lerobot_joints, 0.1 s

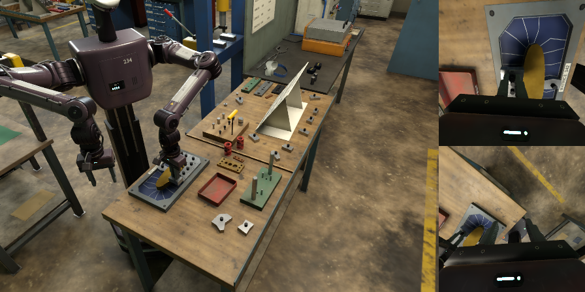R joints 126 45 -129 107 -71 20 -13, 476 -244 1081, 0 1 -100, -36 -93 -1, 59. L joints 94 14 -115 91 -66 3 -86, 461 31 933, 0 0 -100, -96 -29 0, 12. Torso joints 819. Base. Camera 1315 -316 1826, -64 43 -63, 57 82 -2
{"right_j1.pos": 126.3, "right_j2.pos": 45.3, "right_j3.pos": -129.2, "right_j4.pos": 106.9, "right_j5.pos": -71.0, "right_j6.pos": 20.1, "right_j7.pos": -12.7, "right_grip.pos": 54, "left_j1.pos": 94.3, "left_j2.pos": 14.0, "left_j3.pos": -115.0, "left_j4.pos": 91.2, "left_j5.pos": -65.5, "left_j6.pos": 3.4, "left_j7.pos": -86.0, "left_grip.pos": 11, "t1.pos": 818.7, "forward.pos": 0.0, "left.pos": 0.0, "turn_left.pos": 0.0}

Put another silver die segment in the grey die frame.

{"right_j1.pos": 126.3, "right_j2.pos": 45.3, "right_j3.pos": -129.2, "right_j4.pos": 106.9, "right_j5.pos": -71.0, "right_j6.pos": 20.1, "right_j7.pos": -12.8, "right_grip.pos": 54, "left_j1.pos": 93.9, "left_j2.pos": 14.1, "left_j3.pos": -115.3, "left_j4.pos": 90.8, "left_j5.pos": -65.1, "left_j6.pos": 3.3, "left_j7.pos": -86.6, "left_grip.pos": 0, "t1.pos": 818.8, "forward.pos": 0.0, "left.pos": 0.1, "turn_left.pos": 0.0}
